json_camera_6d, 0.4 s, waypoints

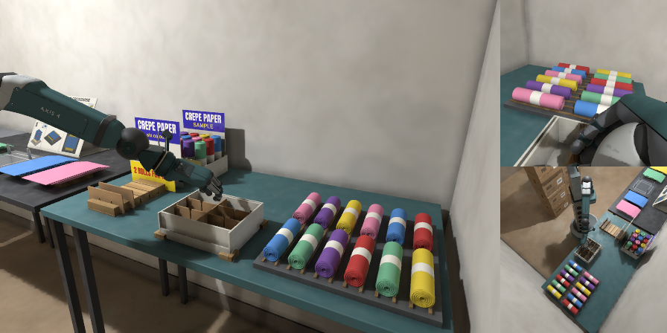R -99 70 838, 34 59 73, 86 11 -50, 11, tips 15 34 124, 22 60 125, 5 60 125. Base. Camera 432, 0 -95 -32
{"arm": {"position": [-0.099, 0.070, 0.838], "rotation": [0.375, -0.799, 0.471, 0.861, 0.112, -0.497], "gripper": 0.011, "thumb": [0.015, 0.034, 0.124], "index": [0.022, 0.060, 0.125], "middle": [0.005, 0.060, 0.125]}, "base": [0.000, 0.000, 0.000]}

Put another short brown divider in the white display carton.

{"arm": {"position": [-0.194, 0.015, 0.865], "rotation": [0.261, -0.611, 0.747, 0.965, 0.152, -0.213], "gripper": 0.012, "thumb": [0.015, 0.034, 0.124], "index": [0.022, 0.060, 0.125], "middle": [0.005, 0.059, 0.125]}, "base": [0.000, 0.000, -0.001]}
